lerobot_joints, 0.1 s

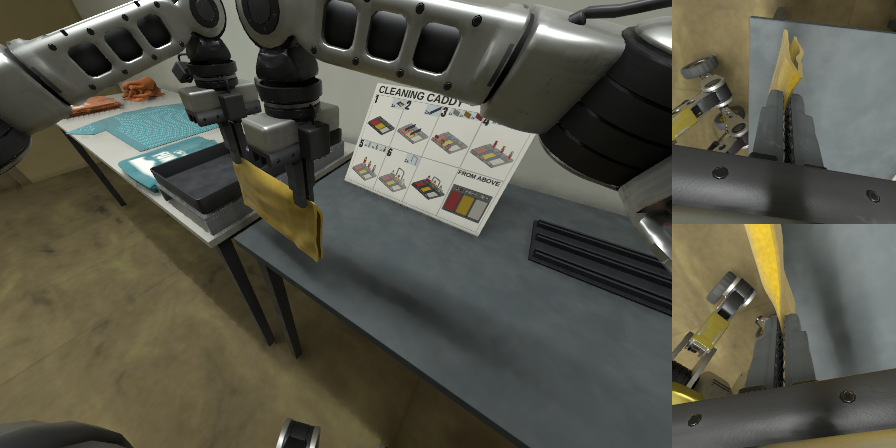R joints 106 -10 -83 69 103 -100 22, 390 126 1024, 0 0 -100, 85 -52 0, 4. L joints 103 48 -83 81 96 -107 93, 495 292 1025, 0 0 -100, 85 -53 0, 4. Torso joints 344. Base. Head 12 42. Camera 122 18 1224, 73 16 -67, 21 -98 0
{"right_j1.pos": 105.9, "right_j2.pos": -10.1, "right_j3.pos": -82.7, "right_j4.pos": 68.8, "right_j5.pos": 103.3, "right_j6.pos": -99.9, "right_j7.pos": 22.5, "right_grip.pos": 4, "left_j1.pos": 102.6, "left_j2.pos": 48.1, "left_j3.pos": -83.3, "left_j4.pos": 81.1, "left_j5.pos": 96.1, "left_j6.pos": -107.2, "left_j7.pos": 92.6, "left_grip.pos": 4, "t1.pos": 344.2, "forward.pos": 0.0, "left.pos": 0.0, "turn_left.pos": 0.0, "pan.pos": 12.1, "tilt.pos": 41.9}

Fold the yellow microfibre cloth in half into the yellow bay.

{"right_j1.pos": 107.2, "right_j2.pos": -12.1, "right_j3.pos": -81.6, "right_j4.pos": 67.4, "right_j5.pos": 104.5, "right_j6.pos": -101.0, "right_j7.pos": 24.7, "right_grip.pos": 0, "left_j1.pos": 105.1, "left_j2.pos": 49.9, "left_j3.pos": -85.2, "left_j4.pos": 82.2, "left_j5.pos": 98.2, "left_j6.pos": -107.8, "left_j7.pos": 91.3, "left_grip.pos": 1, "t1.pos": 341.7, "forward.pos": 0.0, "left.pos": 0.0, "turn_left.pos": 0.0, "pan.pos": 12.2, "tilt.pos": 42.0}
